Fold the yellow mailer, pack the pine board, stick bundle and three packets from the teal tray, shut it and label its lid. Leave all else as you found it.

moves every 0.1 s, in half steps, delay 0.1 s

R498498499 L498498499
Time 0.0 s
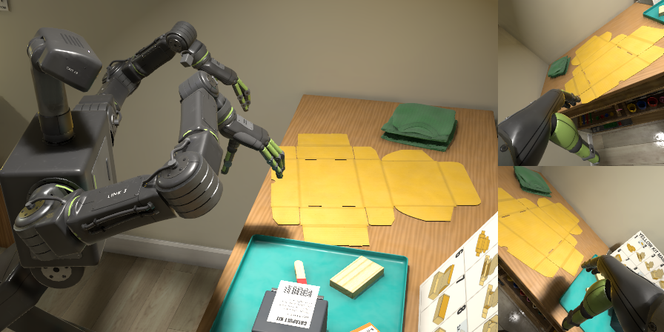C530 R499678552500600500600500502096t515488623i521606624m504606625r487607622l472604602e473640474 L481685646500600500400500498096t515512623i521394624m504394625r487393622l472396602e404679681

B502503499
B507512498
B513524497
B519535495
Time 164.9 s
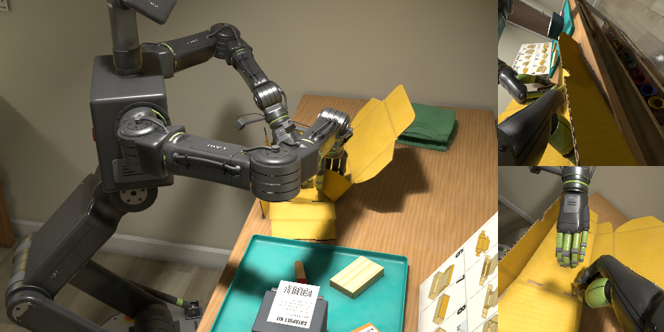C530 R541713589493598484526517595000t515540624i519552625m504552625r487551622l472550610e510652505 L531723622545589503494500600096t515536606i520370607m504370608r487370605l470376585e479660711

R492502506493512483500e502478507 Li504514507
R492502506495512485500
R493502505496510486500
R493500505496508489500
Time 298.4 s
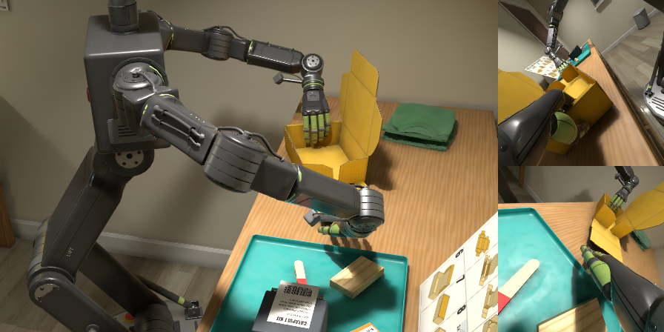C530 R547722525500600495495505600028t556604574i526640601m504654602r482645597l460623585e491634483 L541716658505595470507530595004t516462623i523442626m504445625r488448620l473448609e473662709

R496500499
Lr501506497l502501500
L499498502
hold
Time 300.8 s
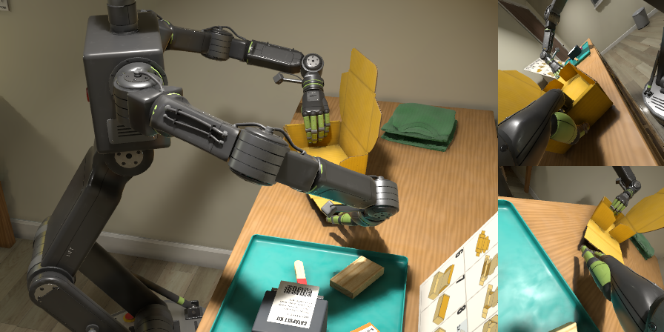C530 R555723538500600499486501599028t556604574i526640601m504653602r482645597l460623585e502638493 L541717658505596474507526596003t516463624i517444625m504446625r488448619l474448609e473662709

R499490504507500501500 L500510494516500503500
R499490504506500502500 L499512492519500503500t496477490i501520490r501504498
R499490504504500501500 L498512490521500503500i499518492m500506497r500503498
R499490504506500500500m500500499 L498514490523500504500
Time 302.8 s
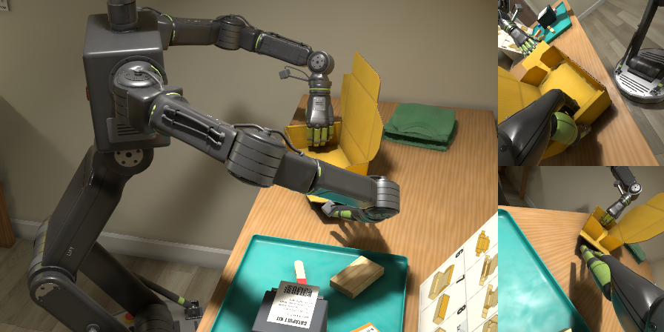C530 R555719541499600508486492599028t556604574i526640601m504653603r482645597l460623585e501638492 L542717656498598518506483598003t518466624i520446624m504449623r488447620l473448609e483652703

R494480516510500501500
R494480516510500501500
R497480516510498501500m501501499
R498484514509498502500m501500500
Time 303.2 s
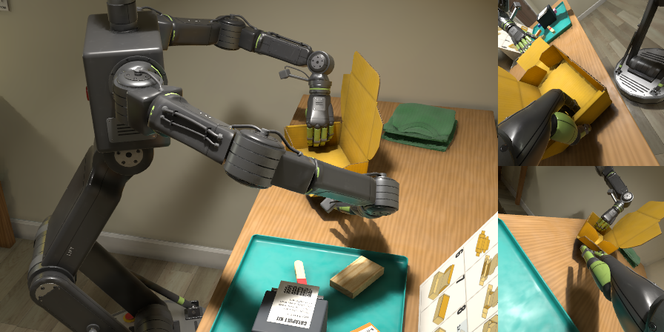C530 R554715545498599516486484598028t556604574i526641601m504653602r482645597l460623585e500638491 L542717656498598518506483598003t518466624i520447624m504449623r488447620l473448609e482652703

R498488511506500502500
R499490507
R500494503501500498500m500503497
L495514496
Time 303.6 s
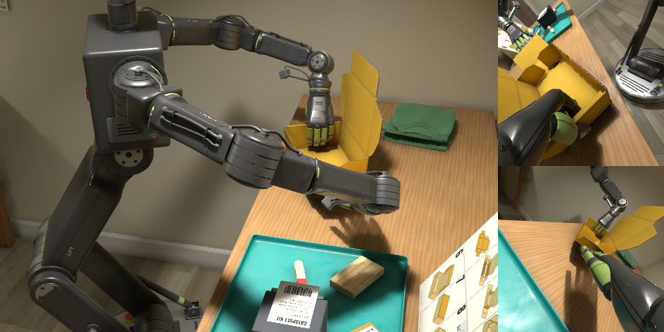C530 R554714546497598518486481597027t556604574i526641601m505652603r482645597l460623585e500638491 L542717656498598517506483598003t518466624i520447624m504449623r488447620l473448609e482652703

hold
Rm499503497
R499496507502500501500
R498494511504500501500m499503497
R497492519506500500500m499503496
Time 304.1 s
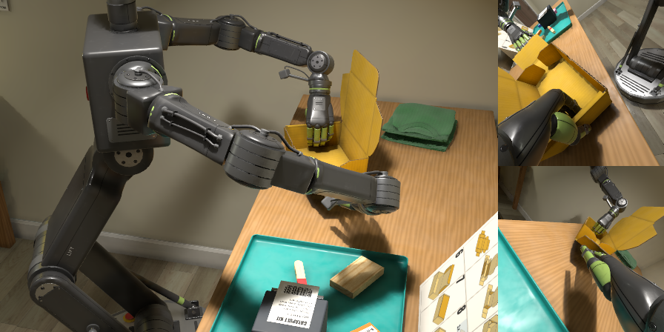C530 R554713547497598520486480597028t556604574i526641601m505653603r482645597l460623585e500638492 L542717656498598517506483598003t518466624i520447623m504449623r488447620l473448609e482652703

R495490522507500501500m499502497
R495490524507500501500m499499500
R496490526507500501500m500505493
R496492523506500502500m500507490r500501499
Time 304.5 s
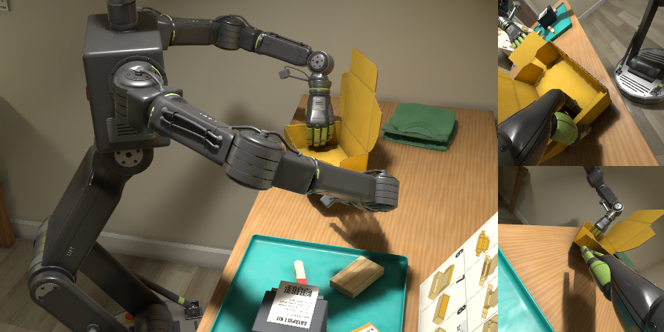C530 R554712551497597525487475596025t556604574i526641601m504648609r482644599l460623585e500639492 L542717656498599517506483598004t518467624i520447623m504449623r488447620l473448609e482652703

R496494517504500501500m500509488
R497494513503498500500m500509488
Rm500509487r501501498
Rm500509487r501500499
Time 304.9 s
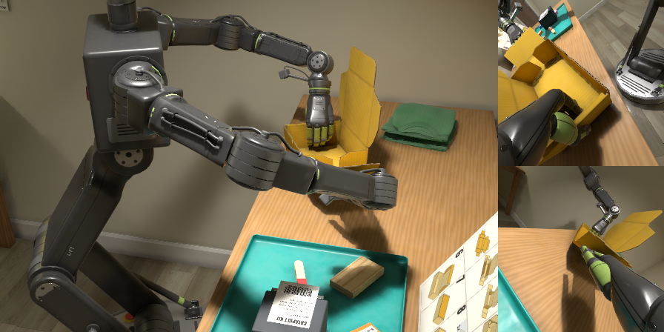C530 R554711553496596527487473595026t556604574i526641601m504649607r482645598l460623585e501639492 L542717656498599516506484599004t518467624i520447623m504449623r488447620l473448609e482652704

Rm500509486r500502497
R497498503m500508486r500501498
R498502499497500500500m500508486r499502497
R500504494496500499500m500508486
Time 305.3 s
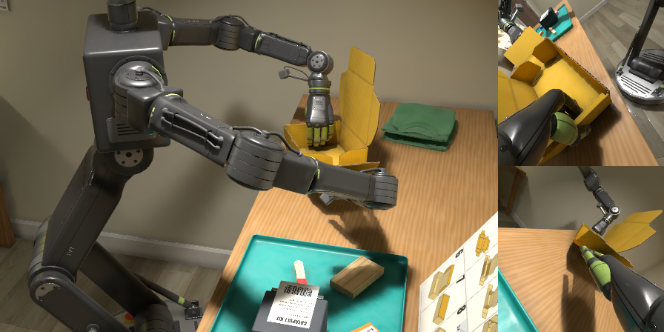C530 R554712553496597526487474596027t556604574i526641601m504652602r483643600l460623585e501639492 L542717656498599515506485599004t518467624i520447623m504448623r488447620l473448609e482652704

R502508489493500499500m500510485
R502512483491500498500m499506492r500503497
R501514480489498498500
R502516476489500498500m500502498r500503497
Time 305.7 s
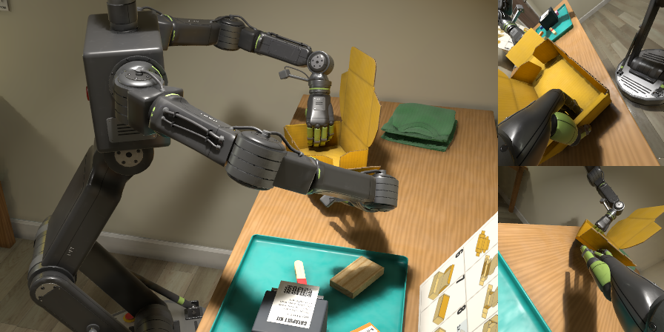C530 R554714550497598520486479597030t556604574i526641600m504657593r482644599l460623585e501639492 L542717655498599516506485599004t518466624i520447623m504448623r488447620l473448609e482652703

R504520474487500497500m500501500r500502497 L496510499
R502522473486500498500
R504518477489500498500m500500502 L496506499
R503516479491500498500m500499502r500501498
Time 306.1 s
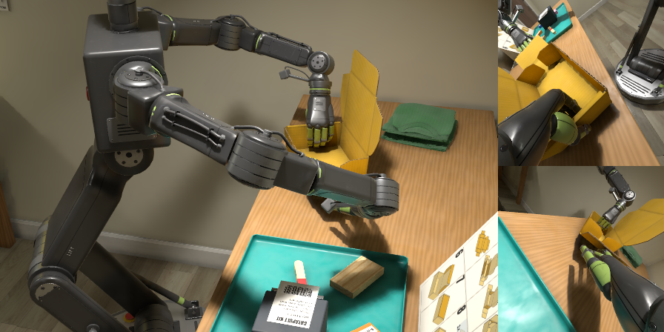C530 R555719543498599510486490598031t556604574i526641600m504658594r483644599l460623585e501639493 L542717655498599517506483598003t518465624i520446624m504448623r488447620l473448609e483652703

R500512484493500499500m500499502 L496504499
R498508490493500499500m501498503
R498502493m501498503 L496502502t501470486i500515494m500505497r500501500
Rm501498503
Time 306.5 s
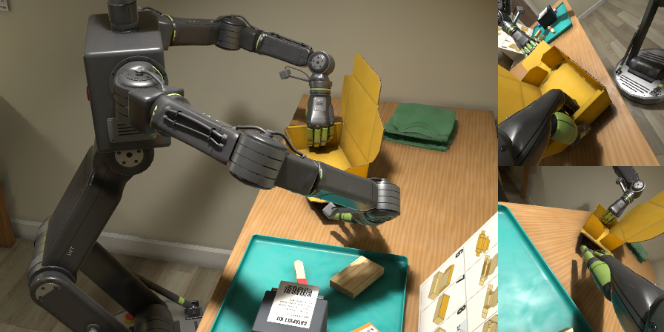C530 R556722540499600505486495599030t556604574i526641600m504656598r483643601l460623585e502639493 L542717655498598517506483598003t518465624i520445624m504448624r488447620l473448609e483652703

R497498500m500498503
R497498503m500500501
Rm500500501 L497504500
Rm500500501
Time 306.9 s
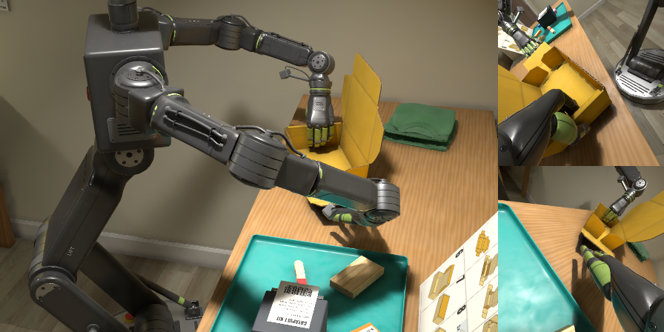C530 R556722540499600505486495599029t556604574i526641600m505655601r483643601l460623585e502639493 L542717655498598517506483598003t517464624i519445624m503447624r488448620l473448609e483652703

Rm499500500
R497496503m500500499
Rm499500500
Rm500500499
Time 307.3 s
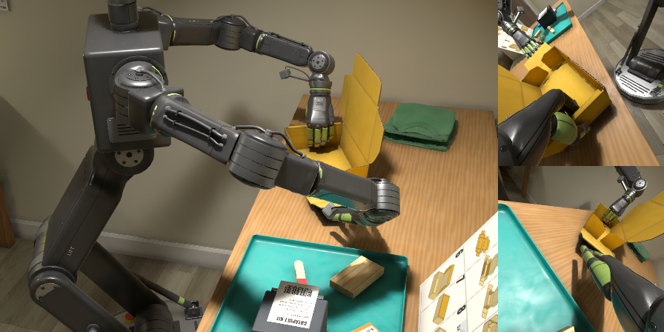C530 R556722540499600505486495599028t556604574i526641600m504652604r483643601l460623585e502639493 L542717655498598517506483598003t517464624i519445624m503447624r488448620l473448609e483652703

R499498502m500502497
hold
L496502502500498500500t501485495i501508497m501503499
L497500503498492499500t500501500i500501500m500501500
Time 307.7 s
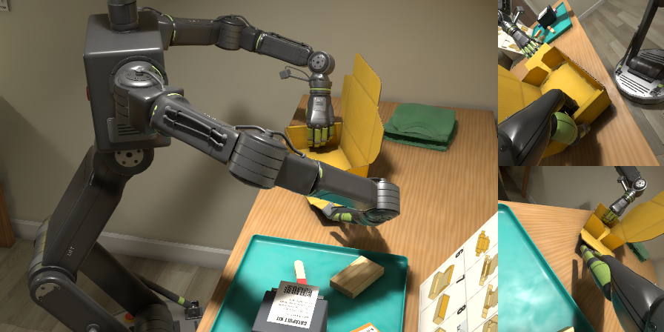C530 R556722540499600505486495599027t556604574i526641600m504651605r483643601l460623585e502639493 L542717655498598517506483598003t517464624i519445624m503447624r488448620l473448609e483652703

Rm500503495 L496498505500488497500t500502500i500498500m500498500r500498500l500498500
Rm500504494 L496494505498484496500t500503500i499496500m499496500r500495500l500495500
Rm500502495 L496482502495484496500t500499500i500498500m500498500r500498500l500498500
Rm500503493 L497470500493486496500t500501500i500497500m500498500r500497500l500497500
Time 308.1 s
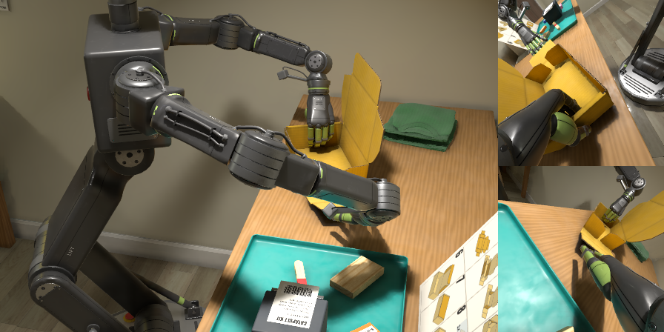C530 R556722540499600505486495599027t556604574i526641600m504652605r483643601l460623585e502639493 L542716655498599516496484599010t517468624i519442624m503444624r488445620l473445609e480651706

Rm500502494 L498450496490488496500t499511499i500488500m500488500r500488501l499483500e490480518
Rm500501496 L498424487484490497500t498526499i500480501m500474501r500473501l499473501e490472518
Rm500502496 L498422469481494497500t498513499i501489501m500487501r500490501l500487500
Rm500500501 L500444445483496498500t498513500i501484501m501485501r500484500l501484499
